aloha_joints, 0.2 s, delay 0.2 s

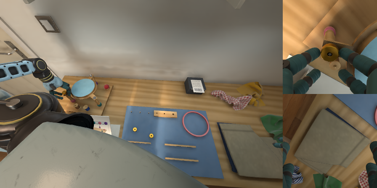R joints 87 94 -88 113 90 -89 -41, 378 -439 283, 0 0 -100, 50 87 0, 112, tips 19 -66 131, 19 66 131, -19 66 131, -19 -66 131. L joints 75 113 -109 88 102 -62 122, 198 629 142, -4 -8 -100, 88 -47 0, 26, tips 19 21 131, 19 -21 131, -19 -22 131, -19 21 131. Torso joints 800. Base. Head 29 57. Camera 113 34 706, 47 26 -84, 48 -88 0
[1.305, 1.967, -1.894, 1.535, 1.773, -1.077, 2.135, 0.24, 0.019, 0.021, 0.131, 0.019, -0.021, 0.131, -0.019, -0.022, 0.131, -0.019, 0.021, 0.131, 1.511, 1.642, -1.529, 1.970, 1.569, -1.547, -0.723, 1.00, 0.019, -0.066, 0.131, 0.019, 0.066, 0.131, -0.019, 0.066, 0.131, -0.019, -0.066, 0.131, 0.800, 0.000, 0.000, 0.000, 0.500, 1.000]

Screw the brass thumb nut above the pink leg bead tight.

[1.305, 1.965, -1.895, 1.533, 1.772, -1.079, 2.113, 0.19, 0.019, 0.020, 0.130, 0.019, -0.019, 0.131, -0.019, -0.016, 0.131, -0.019, 0.015, 0.131, 1.511, 1.642, -1.529, 1.970, 1.569, -1.547, -0.723, 1.00, 0.019, -0.066, 0.131, 0.019, 0.066, 0.131, -0.019, 0.066, 0.131, -0.019, -0.066, 0.131, 0.800, 0.000, 0.000, 0.000, 0.499, 0.998]
